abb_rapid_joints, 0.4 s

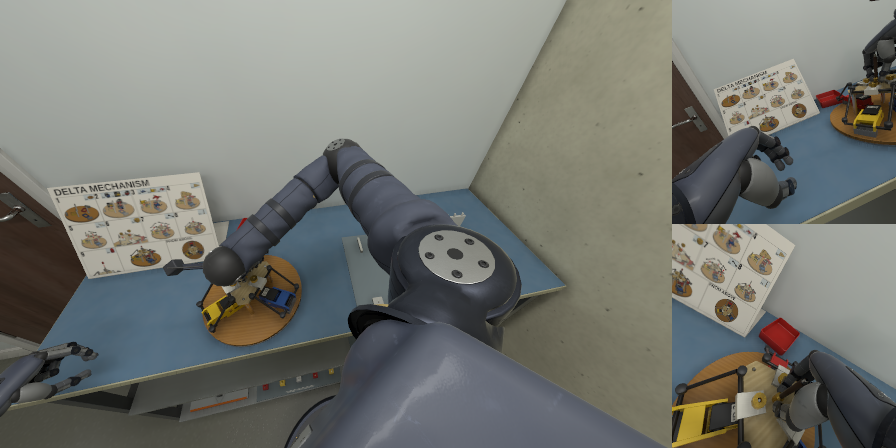R joints 83 42 -108 119 41 -94 135, 494 -197 124, 10 7 -99, 67 -74 1, 2, tips 14 33 124, 17 57 125, 6 44 66, -10 40 58, -22 38 54. L joints 44 39 -50 74 106 -45 -40, 611 144 101, -1 -47 -88, -68 65 -34, 16, tips 15 -31 124, 24 -62 125, 6 -63 125, -10 -40 66, -21 -39 59. Torso joints 799. Base. Head -55 46. Camera 96 -67 662, 40 -57 -72, -82 -57 0
T_ROB_R: MoveAbsJ [82.8,41.7,-108.0,118.9,41.1,-93.6,134.8], vmax, fine, tool0;
T_ROB_R: g_MoveTo 2.1;
T_ROB_R: Set_thumb [13.8,33.1,124.0];
T_ROB_R: Set_index [17.0,56.9,125.1];
T_ROB_R: Set_middle [6.4,43.6,65.9];
T_ROB_R: Set_ring [-9.8,40.4,58.3];
T_ROB_R: Set_little [-21.7,37.9,54.2];
T_ROB_L: MoveAbsJ [43.7,39.0,-50.4,73.8,105.5,-44.7,-40.0], vmax, fine, tool0;
T_ROB_L: g_MoveTo 16.1;
T_ROB_L: Set_thumb [15.2,-31.4,124.2];
T_ROB_L: Set_index [23.7,-62.4,125.2];
T_ROB_L: Set_middle [6.0,-62.7,125.5];
T_ROB_L: Set_ring [-9.9,-40.4,66.1];
T_ROB_L: Set_little [-21.5,-39.1,59.3];
Set_torso [799.4];
Set_base [0.0,0.0,0.0];
Set_head [-55.5,45.7];

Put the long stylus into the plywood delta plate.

T_ROB_R: MoveAbsJ [78.0,31.2,-99.6,104.6,58.3,-112.1,162.1], vmax, fine, tool0;
T_ROB_R: g_MoveTo 0.4;
T_ROB_R: Set_thumb [15.9,41.8,121.7];
T_ROB_R: Set_index [17.9,47.4,121.4];
T_ROB_R: Set_middle [6.3,43.6,66.6];
T_ROB_R: Set_ring [-10.1,41.0,58.4];
T_ROB_R: Set_little [-20.5,38.0,54.2];
T_ROB_L: MoveAbsJ [43.7,39.0,-50.5,74.0,105.4,-44.6,-39.8], vmax, fine, tool0;
T_ROB_L: g_MoveTo 16.7;
T_ROB_L: Set_thumb [15.1,-30.9,124.5];
T_ROB_L: Set_index [23.7,-63.1,124.9];
T_ROB_L: Set_ring [-10.1,-40.4,65.7];
T_ROB_L: Set_little [-21.2,-39.2,59.2];
Set_base [0.1,0.0,0.0];
